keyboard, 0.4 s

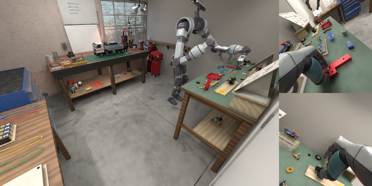R 966 393 1298, 28 89 -37, 55 -46 -70, 42, tips 21 26 153, 30 89 154, 6 89 154. L 1379 602 1582, 0 100 0, 62 0 78, 22, tips 21 -37 153, 30 -79 155, 5 -79 155. Base. Camera 1474, 0 55 84, 100 0 0

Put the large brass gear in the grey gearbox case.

L> x20 thumb 3 -22 -8 index 0 14 -6 middle 1 6 -3
